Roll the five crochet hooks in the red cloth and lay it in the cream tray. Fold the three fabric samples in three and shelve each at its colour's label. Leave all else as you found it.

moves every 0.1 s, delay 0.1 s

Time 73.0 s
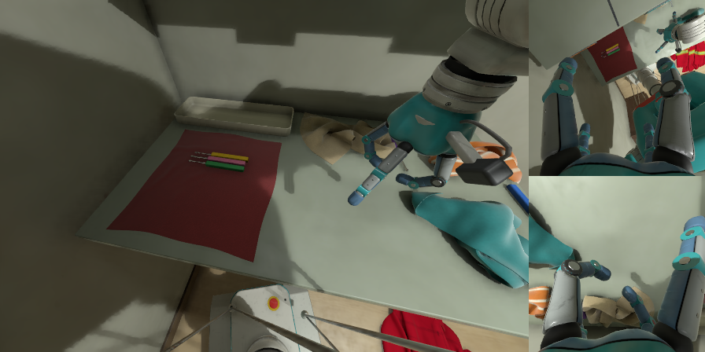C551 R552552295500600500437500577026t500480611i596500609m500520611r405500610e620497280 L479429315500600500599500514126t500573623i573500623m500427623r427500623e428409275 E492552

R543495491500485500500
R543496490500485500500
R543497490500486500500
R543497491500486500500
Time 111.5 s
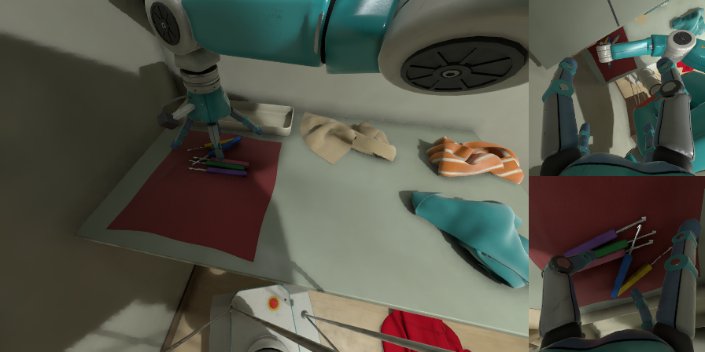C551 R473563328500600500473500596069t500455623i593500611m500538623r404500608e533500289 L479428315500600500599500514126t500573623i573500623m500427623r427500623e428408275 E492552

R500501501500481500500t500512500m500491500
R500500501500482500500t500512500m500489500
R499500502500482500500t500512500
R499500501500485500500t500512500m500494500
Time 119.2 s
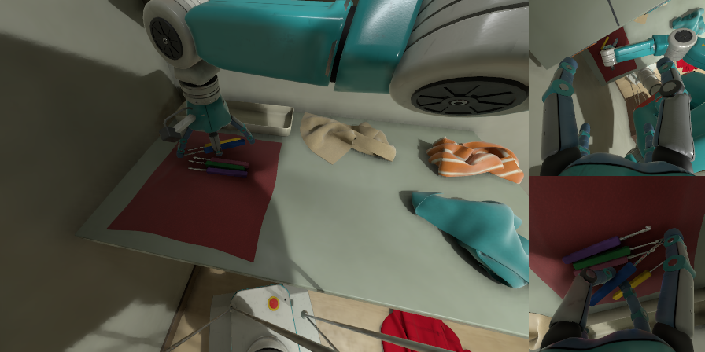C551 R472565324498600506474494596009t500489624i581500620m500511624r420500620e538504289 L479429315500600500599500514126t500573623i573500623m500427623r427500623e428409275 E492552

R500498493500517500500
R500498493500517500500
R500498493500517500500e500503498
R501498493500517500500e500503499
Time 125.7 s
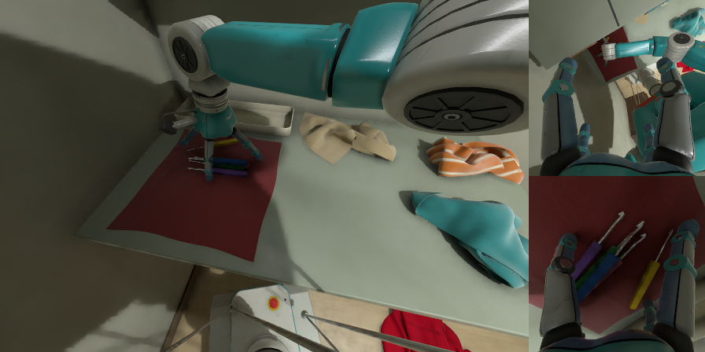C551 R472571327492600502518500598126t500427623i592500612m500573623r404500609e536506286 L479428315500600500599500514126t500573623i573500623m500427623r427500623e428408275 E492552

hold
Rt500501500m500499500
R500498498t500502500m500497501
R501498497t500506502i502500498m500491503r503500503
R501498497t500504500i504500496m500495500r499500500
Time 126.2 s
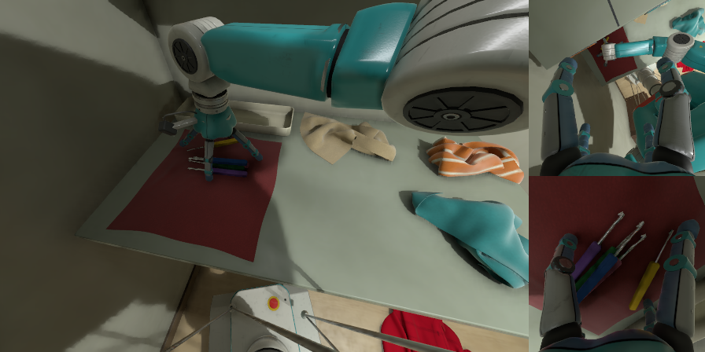C551 R472571326492600502518500598126t500428624i592500612m500572623r404500609e536506286 L479428315500600500599500514126t500573623i573500623m500427623r427500623e428408275 E492552

R500498497t500504499m500496499
R500498496500500499500t500506499m500497499r499500499
R500499496t500503501i503500497m500496501r501500500
R500499496t500501500i504500496m500498500r499500499
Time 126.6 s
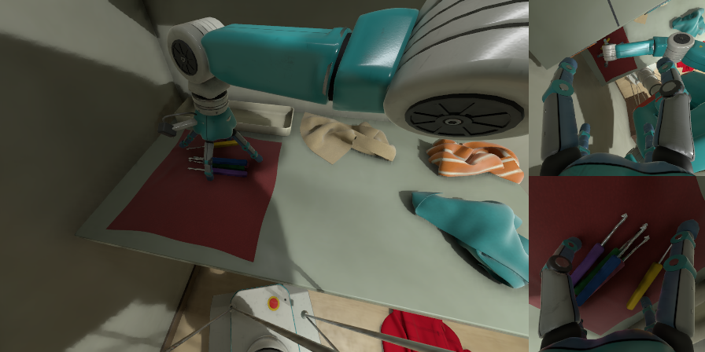C551 R472571325492600502518500598118t500434623i592500612m500565624r405500609e537507286 L479428315500600500599500514126t500573623i573500623m500427623r427500623e428408275 E492552

R501498496t500508499m500496499
R501498496t500509499m500491499
R500498496t500510499m500491499
R500498496499500499500t500507500m500489500
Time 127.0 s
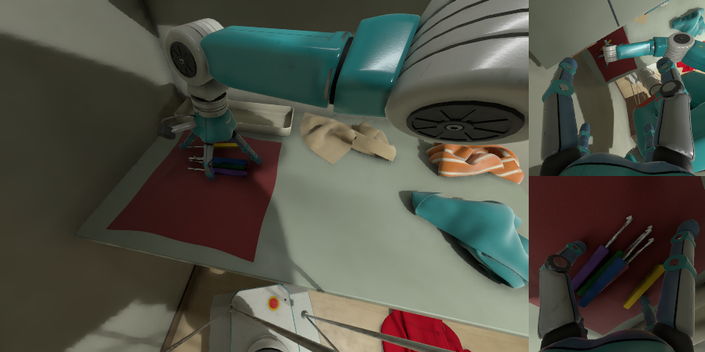C551 R472571324493600502518499598105t500442623i592500612m500560623r406500610e537508285 L479428315500600500599500514126t500573623i573500623m500427623r427500623e428408275 E492552

R501498497t500506500m500495500
R501498497t500505500m500495500
R501499496t500505500m500495500
R500499496t500506500m500490500
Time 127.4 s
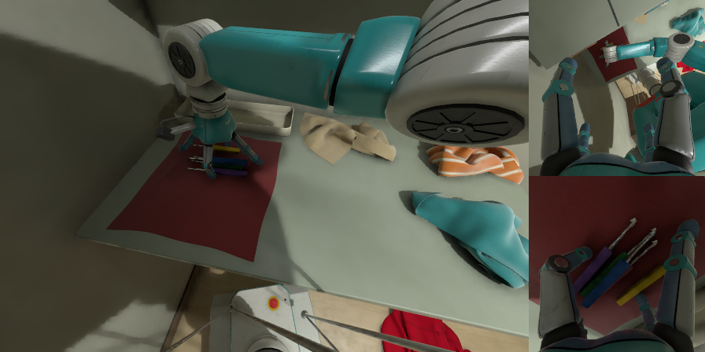C551 R473571323493600501518500598089t500449623i592500612m500552623r405500610e538509285 L479428315500600500599500514126t500573623i573500623m500427623r427500623e428408275 E492552

R500499496t500507500m500494500
R501498496t500507500m500489500
R501498496t500507500m500494500
R500498496500500499500m500496500
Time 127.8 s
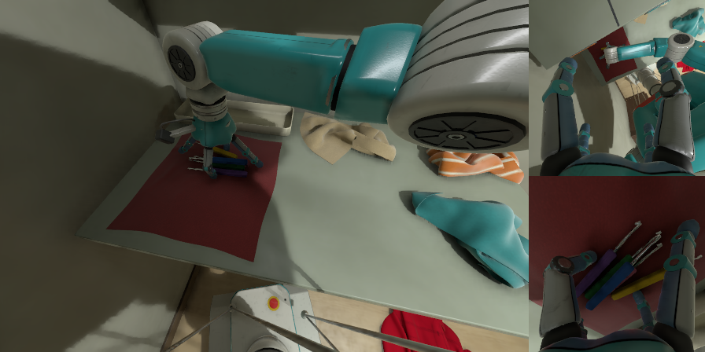C551 R473572321494600501518500598073t500457623i592500612m500544623r405500610e539510284 L479428315500600500599500514126t500573623i573500623m500427623r427500623e428408275 E492552

R500498496t500505499i503500497m500493499r499500499
Rt500506499i499500500m500490498r502500502
Rt500506499i498500502m500490498r505500504
Rt500506499i497500502m500491498r505500504
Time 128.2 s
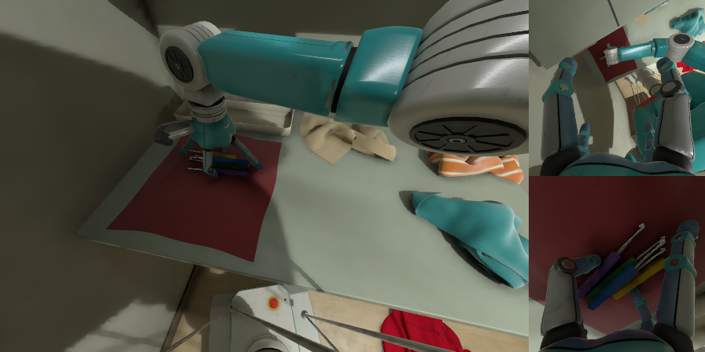C551 R473572320494600501518500598060t500463623i592500613m500536623r406500611e539510284 L479428315500600500599500514126t500573623i573500623m500427623r427500623e428408275 E492552

Rt500505499i498500501m500493499r505500504
Rt500505499i498500501m500494499r504500503
R500498499t500503500i499500501m500496500
R500496499t500501500i501500500m500499500r500500499
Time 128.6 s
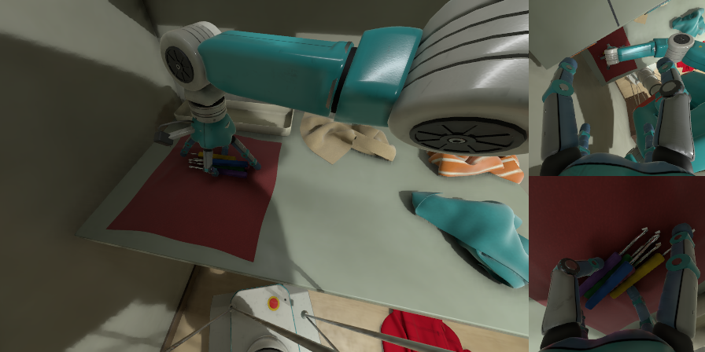C551 R473572320494600501518500598049t500468622i588500615m500530622r411500615e539510284 L479428315500600500599500514126t500573623i573500623m500427623r427500623e428408275 E492552

R500492499t500499500m500501500r498500498
R501479499t500497500m500502500r497500498
R504466498500499500500t500499500m500500499
R512465497501495500500t500494500i503500497m500507500r497500498e519498511
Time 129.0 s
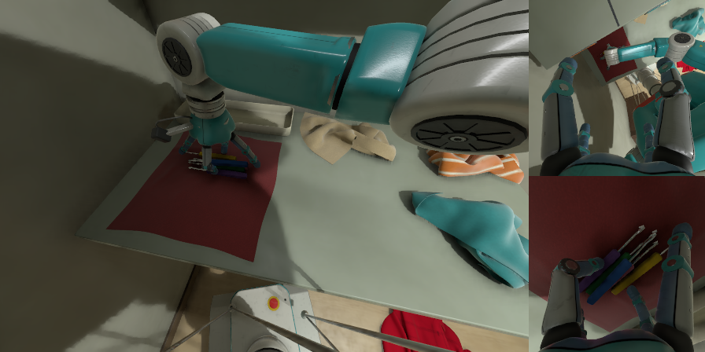C551 R473568320494600501518500598050t500467622i588500615m500531622r411500614e540510285 L479428315500600500599500514126t500573623i573500623m500427623r427500623e428408275 E492552

R519472496501490500500t500496501m500506501r496500497
R519482496500485499500t500495501m500507502
R514489496500482499500t500498501i505500497m500503501r497500497
R510492497501482499500m500502500r497500497
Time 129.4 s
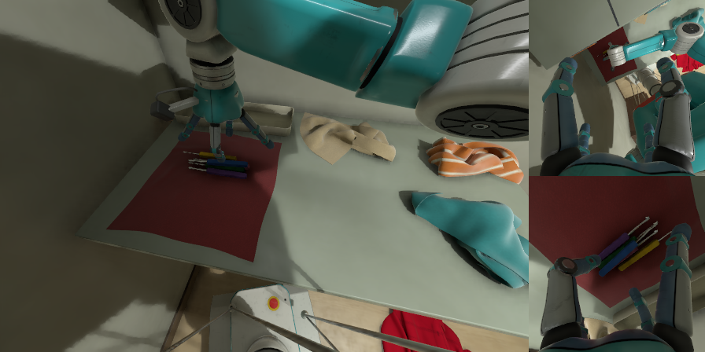C551 R480556319494600501504499600061t500462623i588500616m500537623r407500612e548510289 L479429315500600500599500514126t500573623i573500623m500427623r427500623e428409275 E492552

R508494498501482499500t500501500i509500493m500500499
R508495498501482499500i506500495m500499500
R507495498501482499500m500499500
R506495499500482499500t500505499i501500499m500493499r500500501
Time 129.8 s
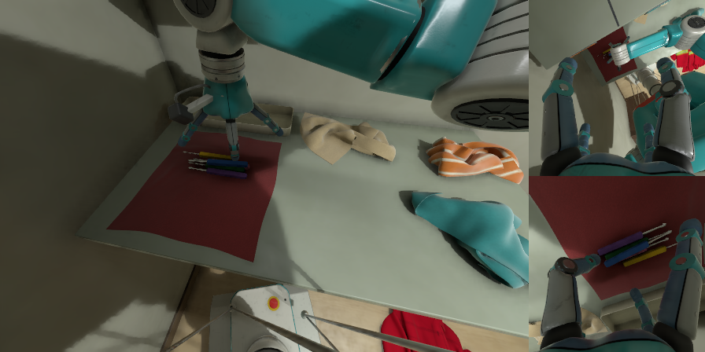C551 R484554318495600501477498597062t500462623i594500610m500538623r405500609e553509291 L479429315500600500599500514126t500573623i573500623m500427623r427500623e428409275 E492552

R505496499500482499500t500502500i501500499m500499500r499500499
R505497499501482499500t500506499i499500500m500492499r501500501
R505497498501482500500t500500501i501500499m500500501r500500499
R506497498500482500500m500501501r498500498
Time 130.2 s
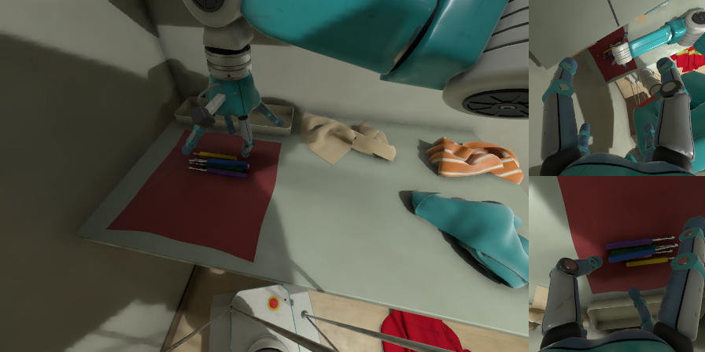C551 R486553318497600501451497587055t500465623i596500609m500534622r405500610e556508293 L479429315500600500599500514126t500573623i573500623m500427623r427500623e428409275 E492552

R506497498500482499500t500499501m500502501
R505497498501482499500r498500498
R505497498501482499500t500501500
R505497498500482499500r498500498
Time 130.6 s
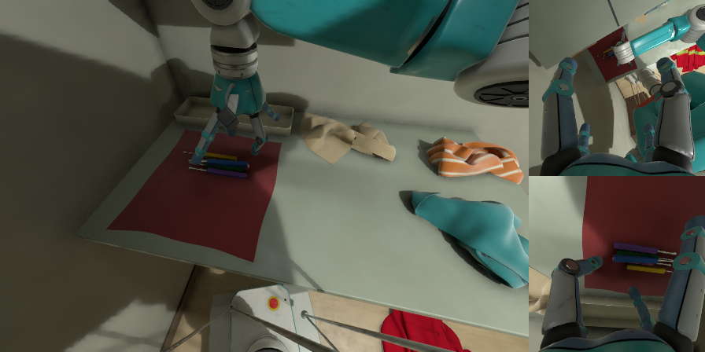C551 R488553317497600501429497570055t500466624i597500608m500534623r406500611e559506295 L479429315500600500599500514126t500573623i573500623m500427623r427500623e428409275 E492552

R505497499500482499500t500502500m500499500r497500497
R505498499500482500500
R505498499500482500500
R504498498501482499500m500498500r498500498
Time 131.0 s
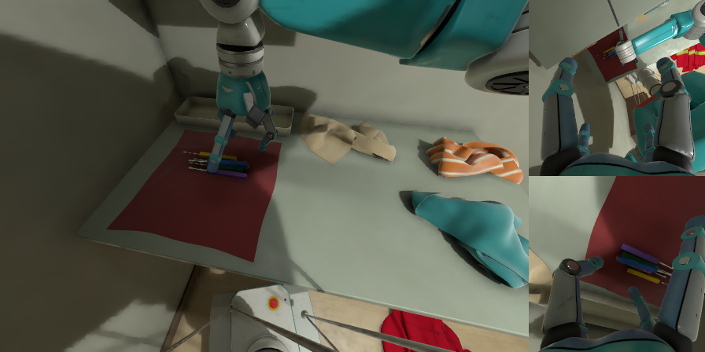C551 R491552317498600500412498548053t500467624i597500608m500534623r407500612e561504296 L479429315500600500599500514126t500573623i573500623m500427623r427500623e428409275 E492552

R504497498501482499500t500502500m500499500r496500497
R504498498500482499500t500505498i499500501m500494498r497500497
R504498499500482499500t500502500m500498500r496500496
R504498499500482500500t500505499m500494499r497500498
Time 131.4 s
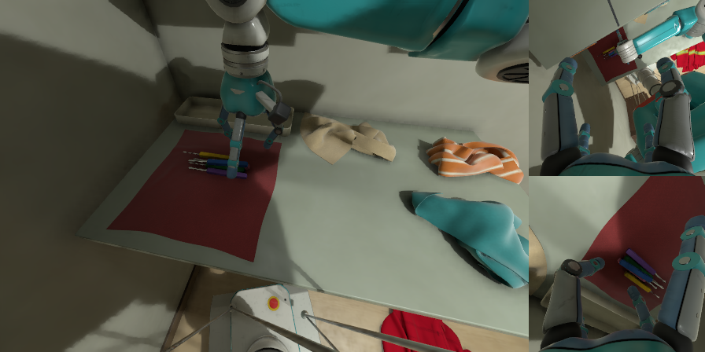C551 R492552316499600501403499522049t500469623i597500608m500532623r407500611e563502298 L479429315500600500599500514126t500573623i573500623m500427623r427500623e428409275 E492552

R504498498500482500500t500499501m500501501r497500497
R503499498500485499500t500499500m500500501
R502498499500490499500i501500499r498500498
R501498499500495500500
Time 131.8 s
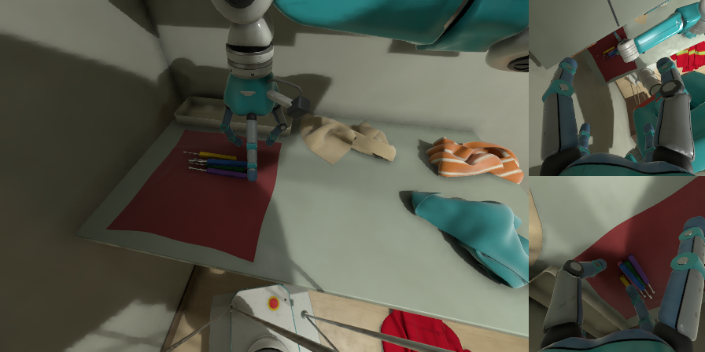C551 R494552316500600501400500496045t500471623i596500609m500529623r405500610e565501299 L479429315500600500599500514126t500573623i573500623m500427623r427500623e428409275 E492552

hold
hold
hold
R500499500 L500499499
R501504500e500506500 L500504499e500505499
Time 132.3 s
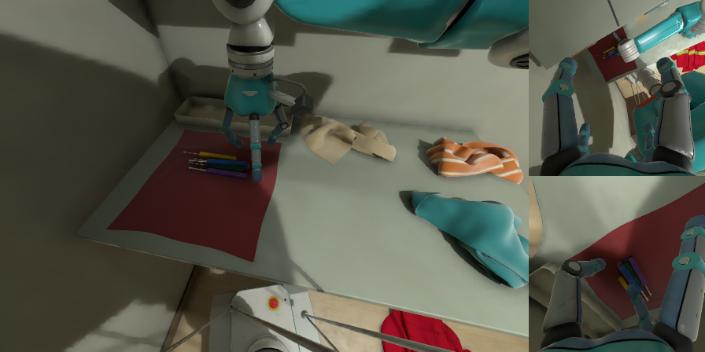C551 R494552316500600500400500492046t500470623i597500608m500530624r404500608e565500299 L479429315500600500599500514126t500573623i573500623m500427623r427500623e428409275 E492552

R501512499e500517499 L500511499e500512500
R500517499e499524498 L500517499e500519500
R499517500e499525498 L500517499e500519500
R500512500e499520498 L500512498e500514500
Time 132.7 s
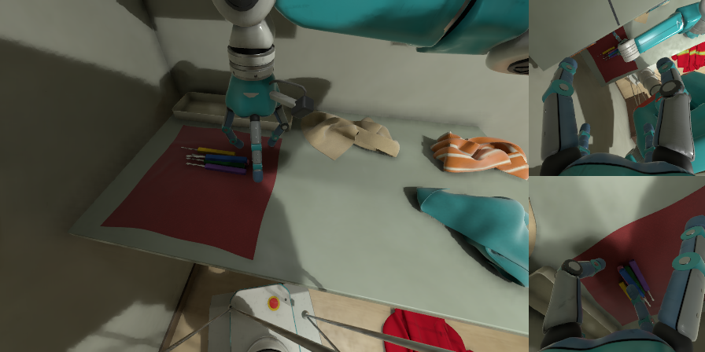C551 R494553316500600500400500492046t500470623i597500608m500530624r404500608e565501299 L479429315500600500599500514126t500573623i573500623m500427623r427500623e428408275 E492552

Re499510498
L501498498
hold
hold
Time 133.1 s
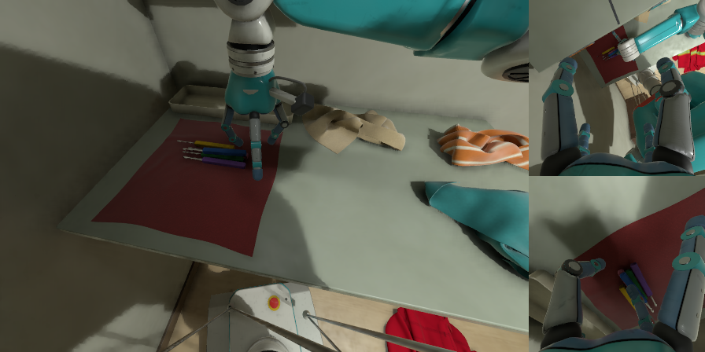C551 R494552316499600500400500492046t500470623i597500608m500530624r404500608e565503298 L479428314500600500599500514126t500573623i573500623m500427623r427500623e428408275 E492552

hold
hold
Li504500498r496500498
Li512500494r488500494
Li515500492r485500492
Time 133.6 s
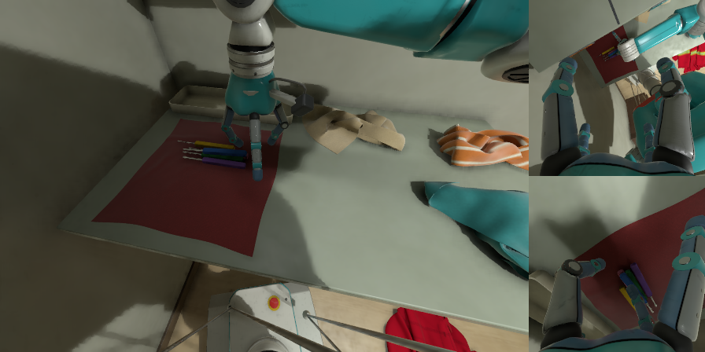C551 R494552316500600500400500492046t500470623i597500608m500530624r404500608e565503298 L479428315500600500599500514126t500573623i573500623m500427623r427500623e428408275 E492552

Li516500491r484500491
Li513500491r487500491
Li510500492r490500492
hold
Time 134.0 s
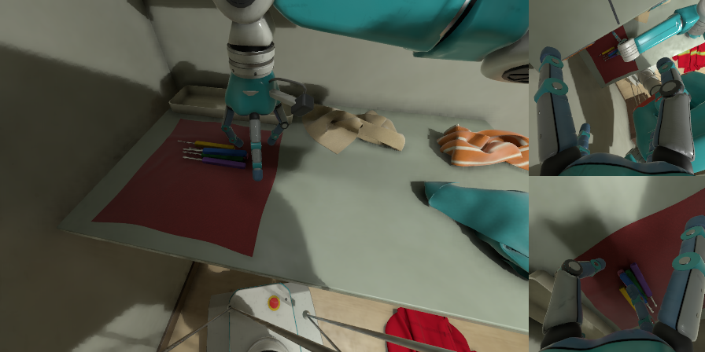C551 R494552316500600500400500492046t500470623i597500608m500530624r404500608e565503298 L479428315500600500599500514126t500573623i590500614m500427623r410500614e428408275 E492552

hold
hold
Le500492494
Le500485488
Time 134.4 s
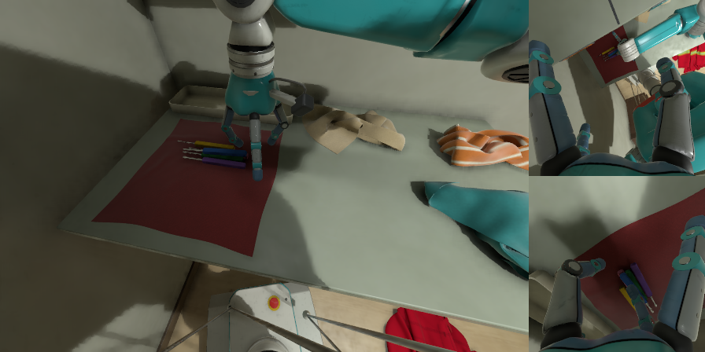C551 R494552316500600500400500492046t500470623i597500608m500530624r404500608e565503298 L479428315500600500599500514126t500573623i596500609m500427623r404500609e428408275 E492552

Le501483486
Le503484486
Le504485486
Le505485486
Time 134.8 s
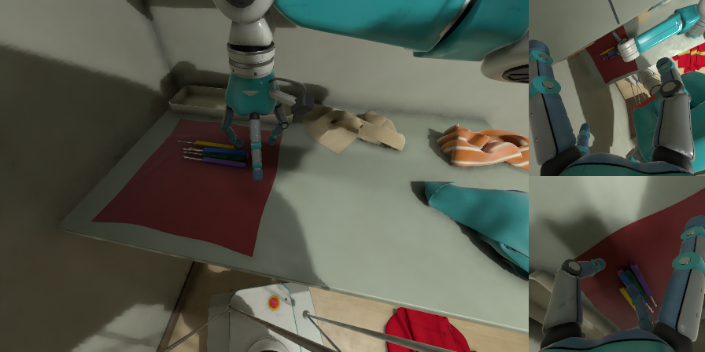C551 R494552316500600500400500492046t500470623i597500608m500530624r404500608e565503298 L479428314500600499599500514126t500573623i596500608m500427623r404500608e429401270 E492552

Le507485485
Le509486485
Le510488486
Le511489486
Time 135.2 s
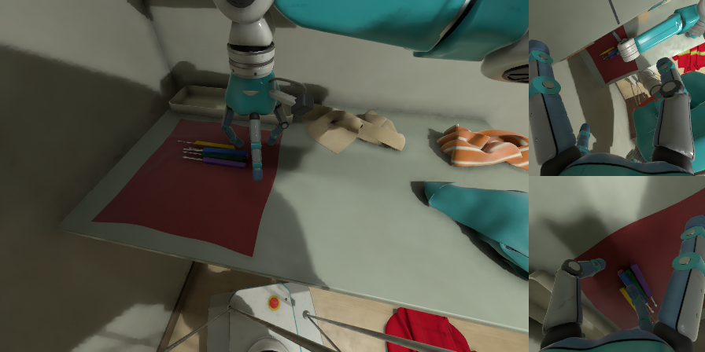C551 R494552316500600500400500492046t500470623i597500608m500530624r404500608e565503298 L479428315500600499599500514126t500573623i596500608m500427623r404500608e432395263 E492552

Le513489486
Le514490486
Le514492487
hold
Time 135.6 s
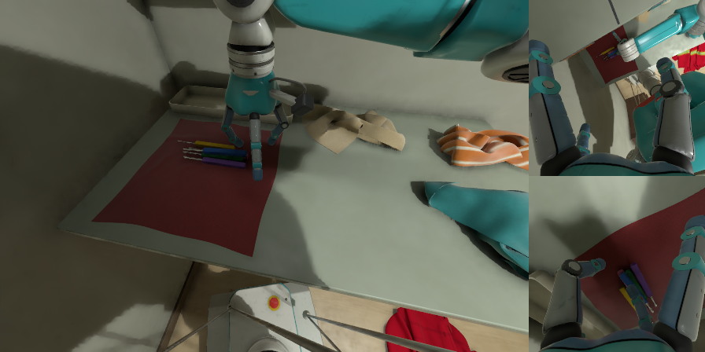C551 R494552316500600500400500492046t500470623i597500608m500530624r404500608e565503298 L479428315500600499599500514126t500573623i596500608m500427623r404500608e437390257 E492552

Le505497496
hold
hold
hold
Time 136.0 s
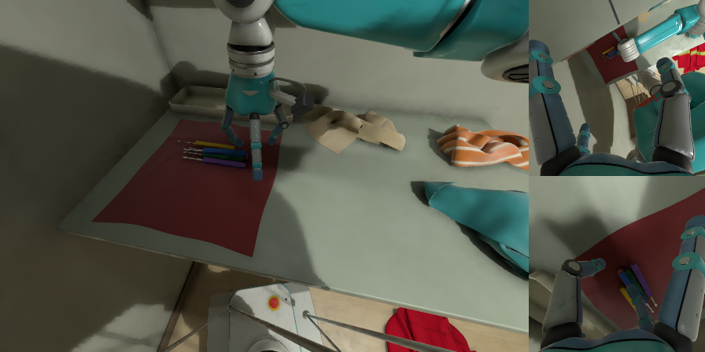C551 R494552316500600500400500492046t500470623i597500608m500530624r404500608e565503298 L479428315500600500599500514126t500573623i596500608m500427623r404500608e440389255 E492552

L497507498500502500500t500497500m500503500e491500501
L493516497500505500500t500495502i499500501m500507503r501500501e482501502
L490526495500508500500t500484504i497500503m500524505r503500503
L489533494500510500500t500494500i501500500m500506500r499500500
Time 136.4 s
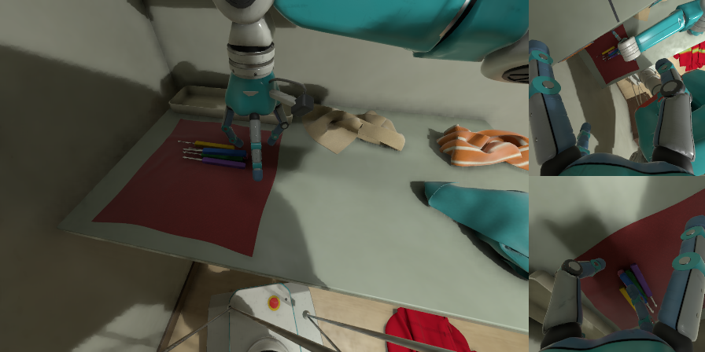C551 R494552316500600500400500492046t500470623i597500608m500530624r404500608e565503298 L478432314500600500599500511126t500570624i596500608m500430624r404500608e436389255 E492552

L488536493500511500500t500493498m500506498
L487536493500511500500t500497497i501500499m500500496r499500499
L487537494500510500500t500494499m500505498
L488537494500510500500t500493500m500509499e485504503
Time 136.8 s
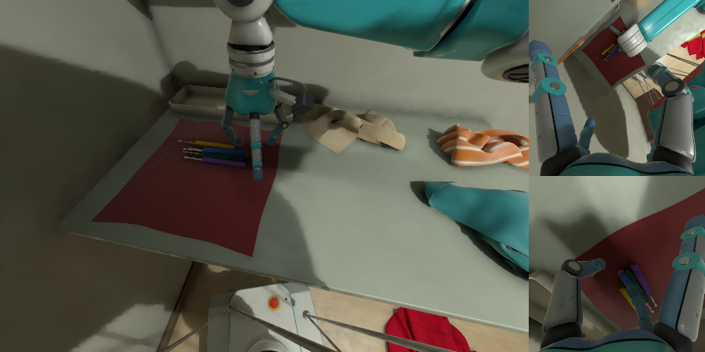C551 R494552316500600500400500492046t500470623i597500608m500530624r404500608e565503298 L472448312500600499600500495106t500560624i595500609m500441624r405500609e427389256 E492552

L490529495500509500500t500492500m500511500e489503502
L493519496500506500500t500492500m500504500
L496509497500503500500t500493500m500505500
L499502498t500497500i500500499m500511499r500500499
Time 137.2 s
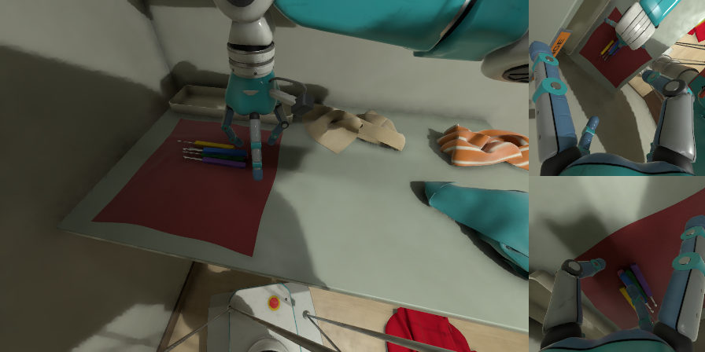C551 R494552316500600500400500492046t500470623i597500608m500530624r404500608e565503298 L468462310500600499598500482087t500551624i595500610m500451623r405500610e422391257 E492552

Lt500488499i498500501m500527495r502500501
Lt500500499i502500498m500501500r498500498
Lt500500499i503500497m500499501r497500497
Lt500504500i506500495m500486502r494500495
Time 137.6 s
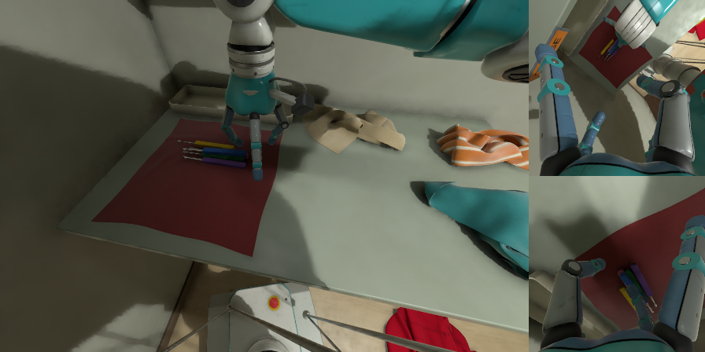C551 R494552316500600500400500492046t500470623i597500608m500530624r404500608e565503298 L468463310500600499598500482062t500542623i591500613m500467621r409500613e421391257 E492552

L500497499i503500497r497500497
L500496498i503500497r497500497
hold
hold
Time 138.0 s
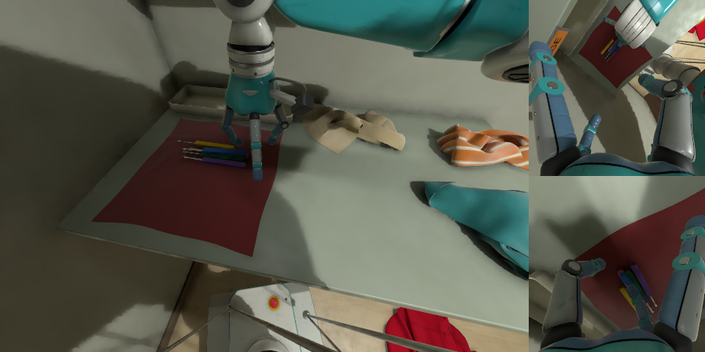C551 R494552316500600500400500492046t500470623i597500608m500530624r404500608e565503298 L468462310500600499598500482078t500546623i595500610m500454623r405500610e421391257 E492552

Li501500499r499500499
hold
Le504497497
Le513492491
L501498499e521489487
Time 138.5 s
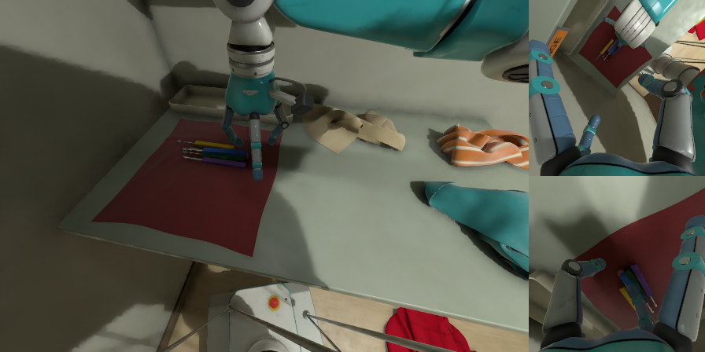C551 R494552316500600500400500492046t500470623i597500608m500530624r404500608e565503298 L467462309500600499598500482079t500546623i596500608m500454623r404500608e422391256 E492552

Le523489487
Le524490487
Le525492487
Le520495490
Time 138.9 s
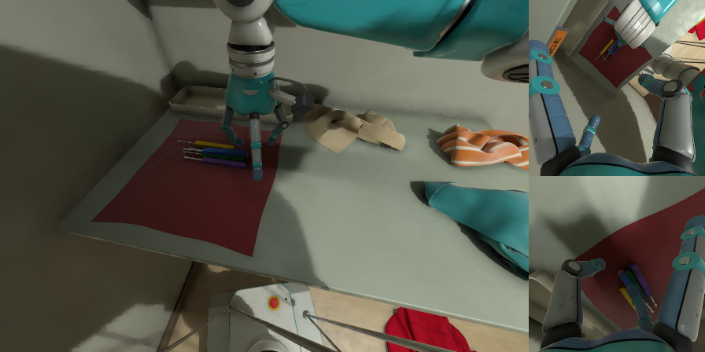C551 R494552316500600500400500492046t500470623i597500608m500530624r404500608e565503298 L468462309500600499598500482079t500546623i596500608m500454623r404500608e431386251 E492552

hold
hold
hold
hold
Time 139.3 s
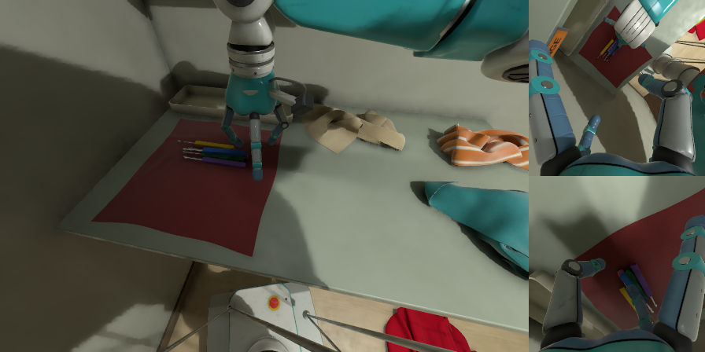C551 R494552316500600500400500492046t500470623i597500608m500530624r404500608e565503298 L468462310500600499598500482079t500546623i596500608m500454623r404500608e437385249 E492552

R501498500 L500499499t500499500m500501500
R503499507502499500500 L496505500500503500500t500496500m500505500
R505500515504498499500 L491512502500507500500t500489499i497500502m500516498r503500502e482505510
R509501522505497498500 L486520503500510500500t500495500i501500500m500505500r499500500e471510516
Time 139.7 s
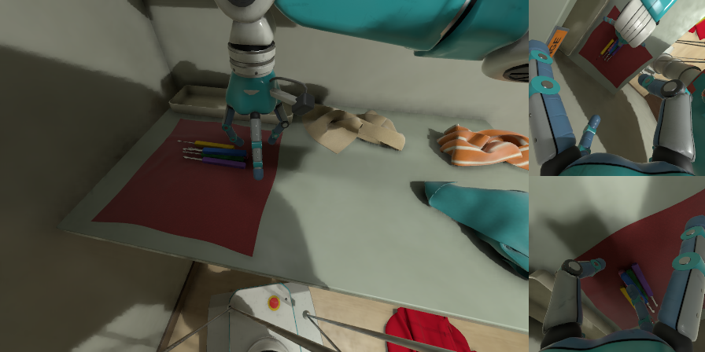C551 R495552318500600502400500491046t500470623i597500608m500530624r404500608e565502299 L467463310500600499598500480078t500545623i596500608m500454623r404500608e436385249 E492552

R511502526506496499500 L482528503500512500500t500495500i501500500m500505500e468514519
R510503524505496499500 L484532503500512500500t500498500m500503500r499500499e471517520
R508503519504497499500 L488533503500510500500t500489498i496500503m500516496r503500503e474520521
R506503516 L490535502500508500500t500496500i499500501m500504500r500500501e477521521
